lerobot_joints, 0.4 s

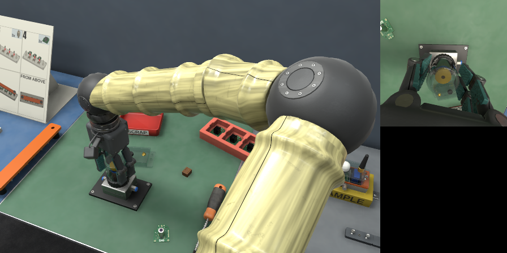R joints 120 28 52 103 -67 -64 91, 733 -79 912, 0 0 -100, 50 86 0, 60. Torso joints 575. Camera 156 -339 1613, 72 9 -68, 12 -99 -1
{"j1.pos": 120.4, "j2.pos": 28.2, "j3.pos": 51.6, "j4.pos": 103.3, "j5.pos": -66.7, "j6.pos": -63.7, "j7.pos": 90.7, "grip.pos": 54, "t1.pos": 575.1}

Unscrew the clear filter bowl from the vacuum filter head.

{"j1.pos": 124.8, "j2.pos": 24.8, "j3.pos": 45.1, "j4.pos": 103.3, "j5.pos": -61.3, "j6.pos": -58.7, "j7.pos": 133.9, "grip.pos": 18, "t1.pos": 574.9}
